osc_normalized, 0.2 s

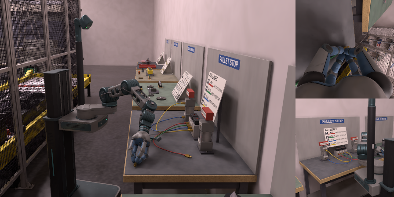R 558 -461 27, -6 -75 -65, -74 -40 53, 8, tips 0 -16 157, 10 0 158, 0 11 159, -12 0 158. Base. Camera 891 -1670 670, -21 95 -24, 97 22 1

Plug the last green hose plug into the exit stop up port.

[0.000, 0.001, -0.003, 0.000, 0.000, 0.000, 1.00, 0.000, 0.007, -0.001, -0.007, 0.000, -0.004, 0.000, 0.000, 0.000, 0.000, 0.000, 0.000, 0.000, 0.000, 0.000]
